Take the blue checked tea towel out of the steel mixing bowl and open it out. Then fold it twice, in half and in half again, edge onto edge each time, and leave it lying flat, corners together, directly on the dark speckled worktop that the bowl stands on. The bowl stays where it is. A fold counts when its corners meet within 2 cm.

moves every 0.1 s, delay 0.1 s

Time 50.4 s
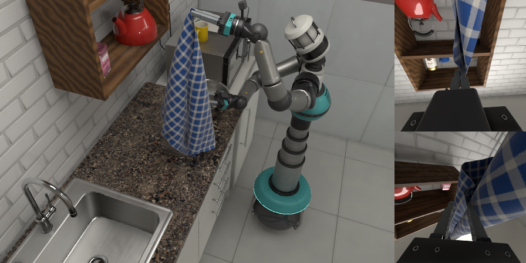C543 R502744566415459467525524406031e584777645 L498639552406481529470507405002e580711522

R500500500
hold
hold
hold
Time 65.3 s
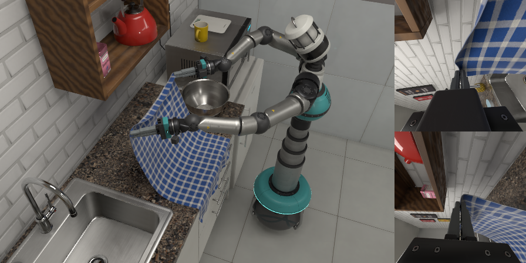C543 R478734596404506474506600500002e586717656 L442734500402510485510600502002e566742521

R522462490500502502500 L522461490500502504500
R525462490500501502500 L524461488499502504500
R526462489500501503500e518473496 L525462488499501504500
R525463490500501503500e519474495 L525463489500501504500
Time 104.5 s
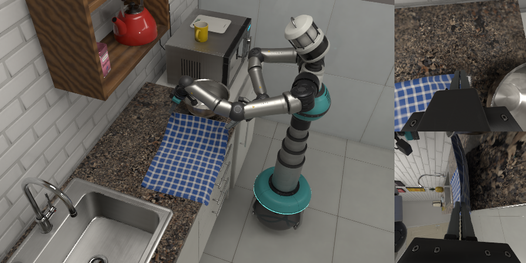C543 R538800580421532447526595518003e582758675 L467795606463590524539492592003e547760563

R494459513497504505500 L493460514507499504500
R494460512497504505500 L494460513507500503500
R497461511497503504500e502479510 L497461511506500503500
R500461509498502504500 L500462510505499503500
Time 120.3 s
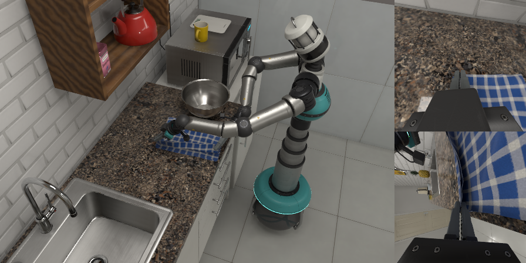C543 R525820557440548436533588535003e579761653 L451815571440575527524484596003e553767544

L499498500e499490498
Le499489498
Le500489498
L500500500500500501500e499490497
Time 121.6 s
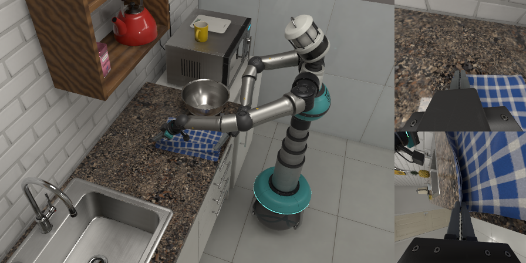C543 R525820557440548436533588535003e579761653 L451815571439574528524484596003e552758543

R507470520497504503500e499486526 L505468522501502499500
R508463526495504505500e501486533 L506460528502502499500
R508465525495504505500 L507462527502502498500
R508464524495504505500 L507462527502502498500
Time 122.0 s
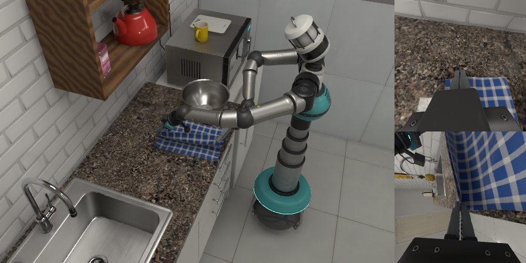C543 R528807566434542437530591529003e579755666 L453802580441575530526482595003e552750542

R509464525495505505500 L508461528502502499500
R509463527495506505500 L509461530502502501500
R510463527496507505500e506486523 L509461532502503502500
R510462526496508505500 L509460532
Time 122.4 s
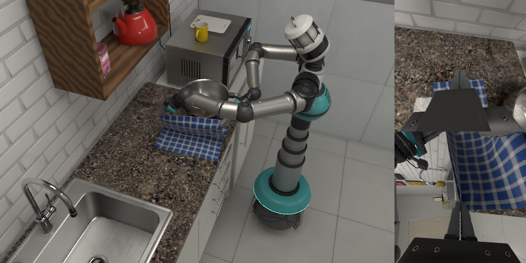C543 R532792577427532440525595521003e582750678 L457786592443574534529479594003e552743543

R509461525496507505500 L509459531501502502500e499481509
R507459519496506505500 L508456527502502503500e500478508
R506458513497504504500 L507454522501502504500
R505457509498503503500 L506453518501501505500
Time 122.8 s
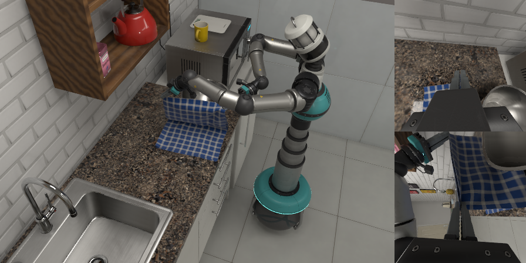C543 R535774587419524446520597513003e585742685 L461768604442572537532478592003e552735547

R504455507498503503500e507470505 L505451518501501505500
R503455505498502503500e508469502 L504451515501501505500
R503454504499502502500 L503450512501500505500
R502452502499501501500 L501450507501499506500
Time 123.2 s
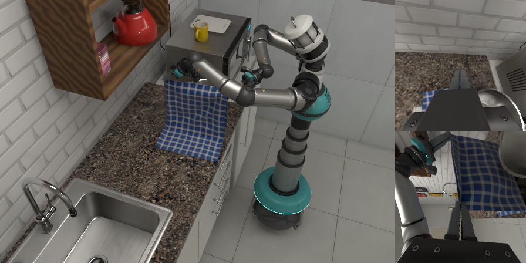C543 R536755590416519449516598510003e589729687 L463747611437568539535480592003e552726551

R501451500 L500450504501499507500
R501453499 L499452502500499507500
R501455499e517468499 L498454500500499507500e506480513
R501460498 L498460500501499506500
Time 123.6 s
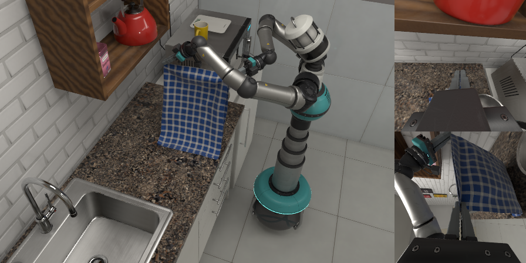C543 R536735591416518449515598510003e596716688 L464726613431562538535483592003e555718556

R501466497 L498467500502499504500
R500470497 L498471500502499503500
R500473498 L497474500501500504500
R501483499 L498483500
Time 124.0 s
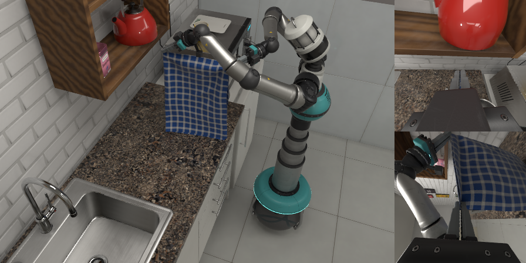C543 R536721590416518449515598510003e600708687 L464711613427557538535483592003e556713561

hold
hold
hold
hold
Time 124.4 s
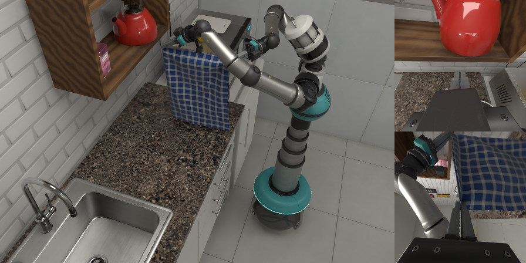C543 R536718590416518449515598510003e601707687 L464709612427556539536483592003e557712562

hold
hold
hold
hold
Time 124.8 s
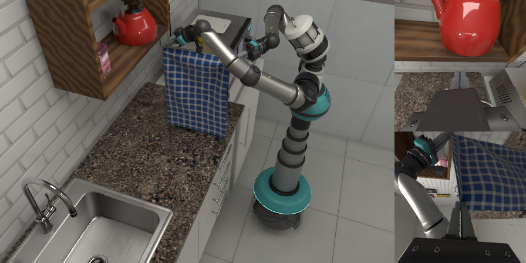C543 R536718590416518449515598510003e601707687 L464709612427556539536483592003e557712562

hold
hold
hold
hold
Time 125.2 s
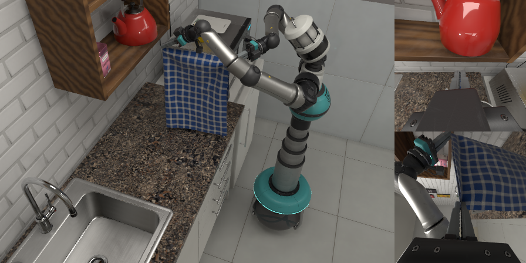C543 R536718590416518449515598510003e601707687 L464709612427556539536483592003e557712562

hold
hold
hold
hold
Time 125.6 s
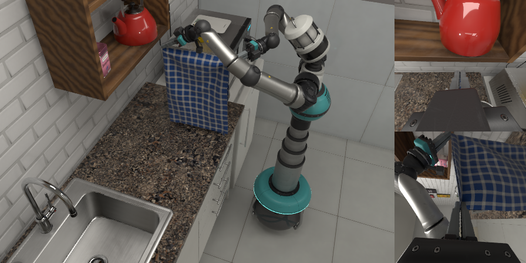C543 R536718590416518449515598510003e601707687 L464709612427556539536483592003e557712562

hold
hold
hold
hold
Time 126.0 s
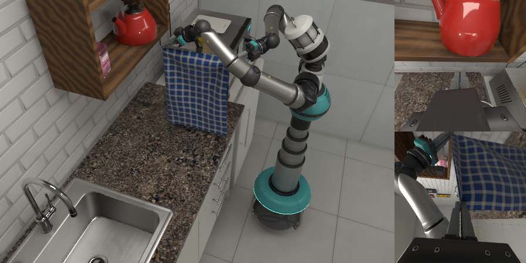C543 R536718590416518449515598510003e601707687 L464709612427556539536483592003e557712562

hold
hold
hold
hold
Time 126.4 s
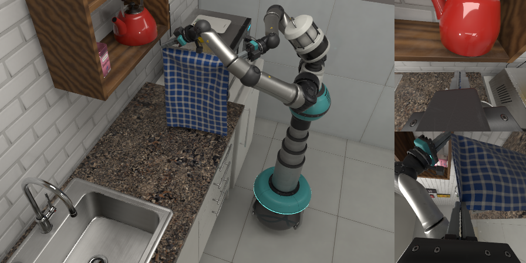C543 R536718590416518449515598510003e601707687 L464709612427556539536483592003e557712562

hold
hold
hold
hold
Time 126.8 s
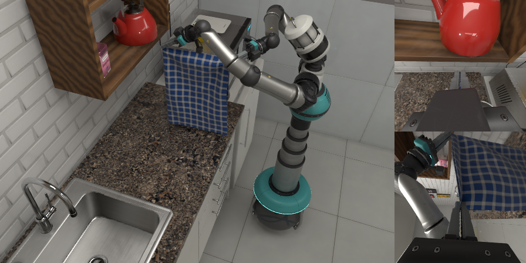C543 R536718590416518449515598510003e601707687 L464709612427556539536483592003e557712562

hold
hold
hold
hold
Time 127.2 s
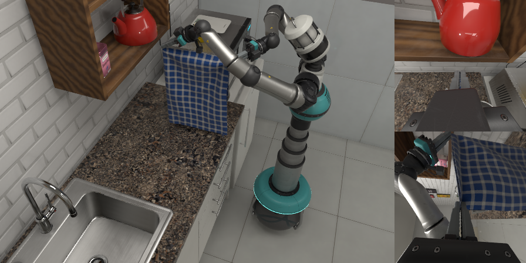C543 R536718590416518449515598510003e601707687 L464709612427556539536483592003e557712562

hold
hold
hold
hold
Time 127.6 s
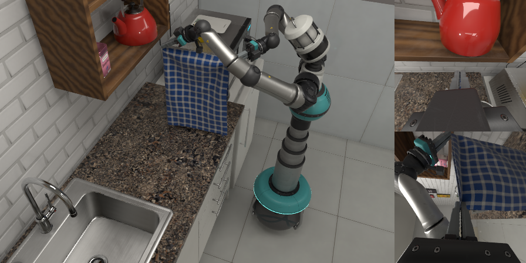C543 R536718590416518449515598510003e601707687 L464709612427556539536483592003e557712562

R500499498507498501500 L498500500501499500500
R500498498515497503500 L498500500502499500500
R501497498518497504500 L498500500502500500500
R500498498518497504500 L498500499
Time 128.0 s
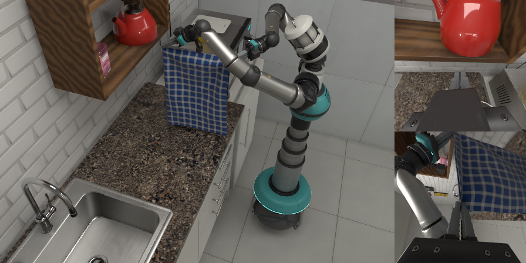C543 R536717590416522450512596524003e604703685 L464708612427556539535482592003e557712562

R500498498519496504500 L498500500502500500500
R500497498519496504500e513482489 L498500500502500500500
R500497498519496505500 L498500499502500500500
R500498498518496505500 L498500499502500500500
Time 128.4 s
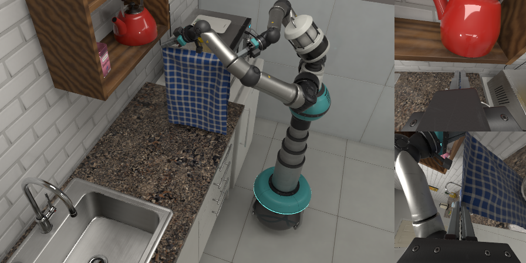C543 R536716590417530453504587549003e609696681 L464708612427555540535480591003e556713561

R499498499518497504500 L498500500502500499500
R499497499519497504500
R499497498519496504500 L499500500502500500500
R499498498518495503500 L499500500502500500500
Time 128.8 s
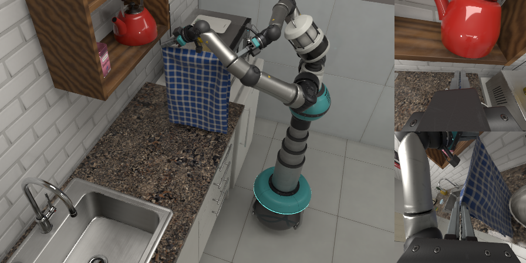C543 R536716590417537458496570571003e612692676 L464707612428555542535477591003e556713561

R499498498518494503500 L498501500502500499500
R500498498518493503500 L498500501
R500497499517492502500 L499500500502500500500
R500498499517492502500 L499499499502500500500
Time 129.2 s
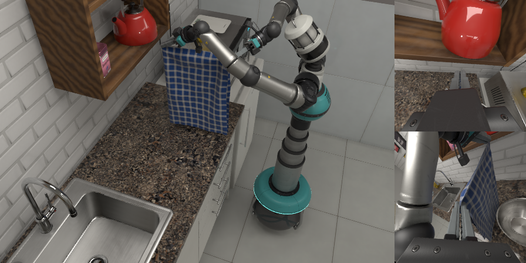C543 R535715589419545462486549586003e611691673 L464707612428555543535475590003e556713562

R500498498517493502500
R500498498518493502500 L499500501502500499500
R500498499518492502500e500497490
R500499499517492502500 L499500500502500500500
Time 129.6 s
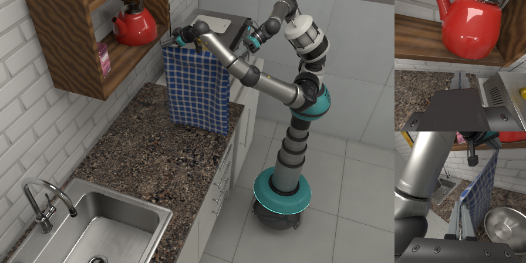C543 R535714589422553466473521594003e611690670 L464707612429554545534472590003e556713562

R500498499517493503500 L499500500502500500500
R500498498516493502500
R500498498510496501500 L499500500
R501499499504498501500 L499500500
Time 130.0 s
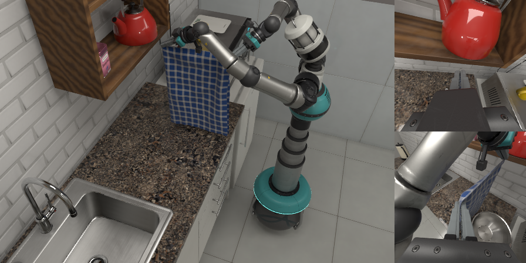C543 R535714589424558471465501594003e610690666 L464707612429554545534470589003e556713561

R501499500
hold
hold
hold
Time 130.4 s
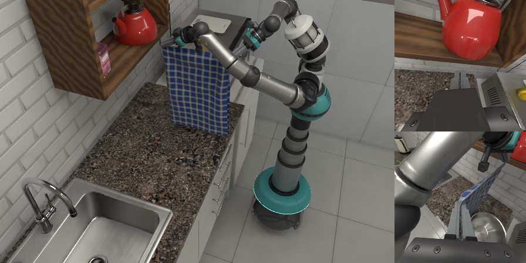C543 R535714589423558471464499593003e610690666 L464707612429554546534470589003e556713561

hold
hold
hold
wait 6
R497503490497496502500 L495504491
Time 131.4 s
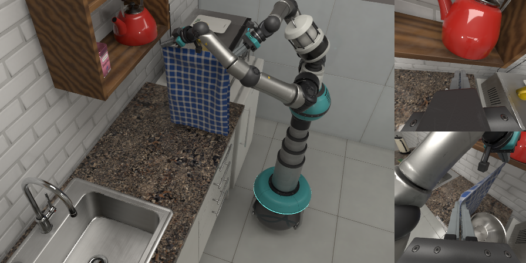C543 R535714589423558471464499593003e610690666 L464707612429554546534470589003e556713561

R493507480496492504500 L491507481
R490509476495490505500 L489510476
R490510476494490505500 L489511476
R490511476491490505500e487511502 L489512477500500501500
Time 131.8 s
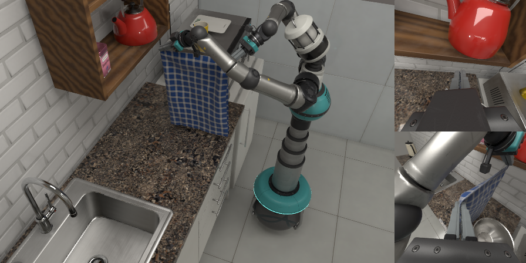C543 R531717581424552460454502589003e605694666 L461710604429554546534470589003e555716558

R490513475489489505500e486513503 L488513475499499502500
R490516474489489504500 L488515474498499502500
R491518475488490503500 L489518474497499502500
R491520475488492501500 L489520475497499502500
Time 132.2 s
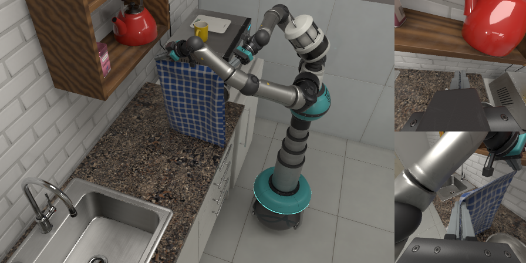C543 R527723571428540443442511581003e598701667 L456716593428554544534472590003e555720552

R492523473488494500500 L490522475496499502500e501510485
R492525473488495500500 L490524474496499501500e501509486
R492525473488494499500 L490524474496499501500
R492524474488494499500 L490524475496499501500
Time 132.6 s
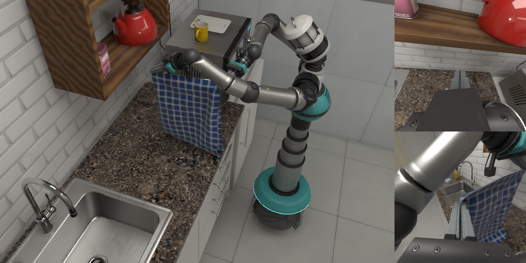C543 R523734559435528430435526571003e588714664 L452727581426555539533479592003e555724546

R492523476489495499500 L491523476496498501500
R495515485493497500500 L495514485
R499505494 L498505495
hold
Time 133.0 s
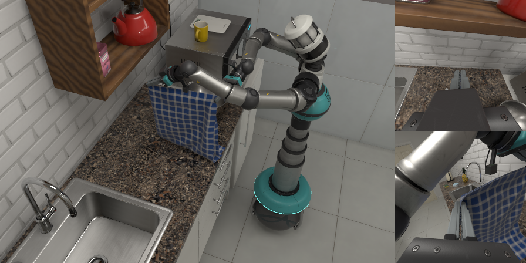C543 R520740552438521424432533565003e582727661 L449733574425555536532483593003e555728543

hold
hold
L500500500
hold
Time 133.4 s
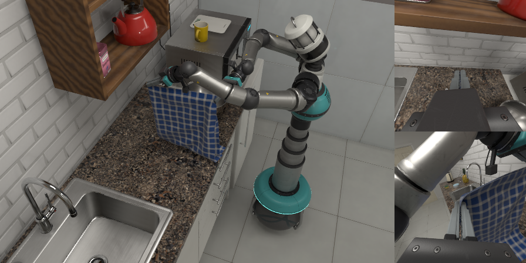C543 R520740552438521424432533565003e582726661 L449733574425555536532483593003e555728543

hold
hold
hold
hold
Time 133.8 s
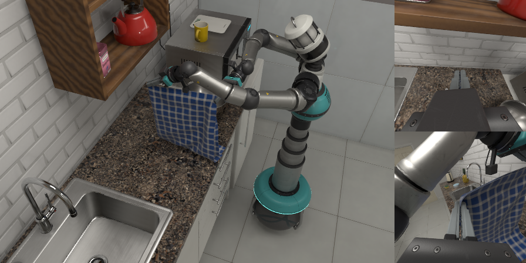C543 R521740552438521424432533565003e582726661 L449733574425555536532483593003e555728543

hold
hold
hold
hold
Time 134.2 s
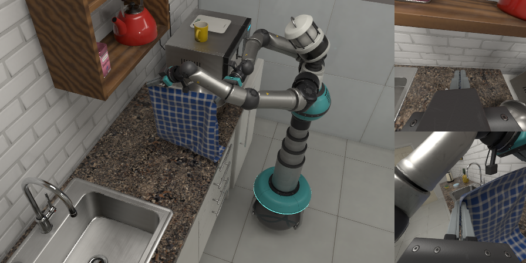C543 R521740552438521424432533565003e582726661 L449733574425555536532483593003e555728543

hold
hold
hold
hold
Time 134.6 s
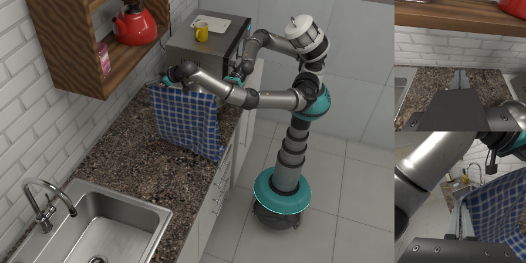C543 R521740552438521424432533565003e582726661 L449733574425555536532483593003e555728543

hold
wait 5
R503488508505499501500 L503487509502501500500
R506475515511499502500 L506474517504502500500
R508468520513499502500e533438499 L508468521505502501500
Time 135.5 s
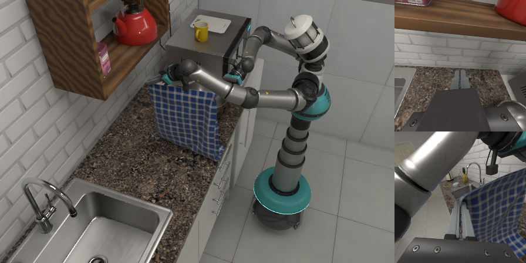C543 R522733557438528426431525568003e586716661 L451726579426554539534479592003e555725545

R507469519513500502500e531453499 L507470520506501501500
R507472520513501500500e524469502 L506473521505501500500
R508475523514503497500 L508475524504501499500
R510476525514505495500 L509475526503500499500
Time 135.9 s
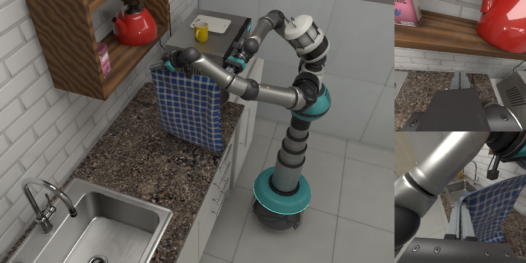C543 R524723565436540434433513573003e597701662 L454715587426552544535473590003e555720552

R511478524514505495500 L509477525503499499500
R510482524514506494500 L509481525
R510485525513507493500 L509484526501500499500
R510490525511508491500 L509489526
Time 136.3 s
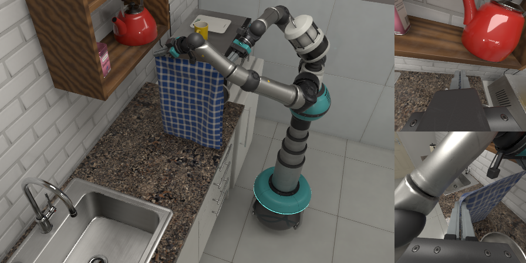C543 R529714575436558450440503580003e602696662 L458707598427551545534470589003e556714560

R509495525510509490500e511489490 L508494525
R508498521509509490500 L507497521500501499500
R507499519508509491500 L507497519
R507500517506508492500 L506498518e502496503
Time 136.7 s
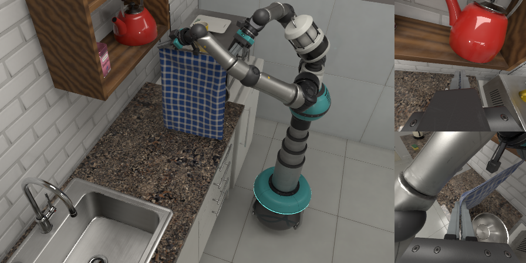C543 R532713585440572466451500587003e605692657 L461705608428552546534469589003e556713563

R506500515504507493500 L504499515e502497501
R504500509502505495500 L503500508e501499500
R501500503501502498500
L499500500
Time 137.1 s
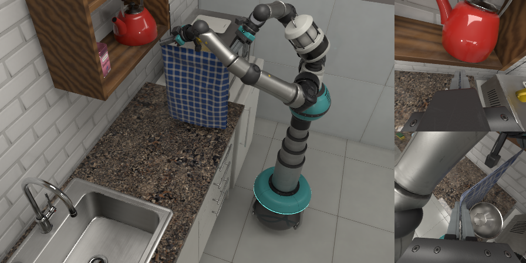C543 R534713589443578474457500591003e606692655 L463705612428552546534470589003e557712563

hold
hold
hold
L500500500
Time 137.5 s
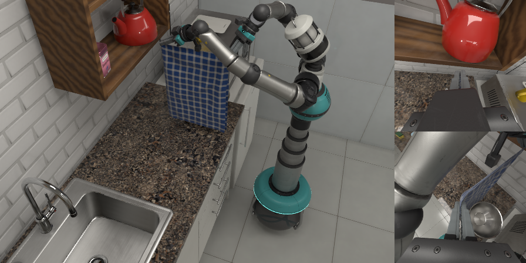C543 R534713589443578474457500591003e606692655 L463705612428552546534470589003e557712564

hold
hold
hold
hold
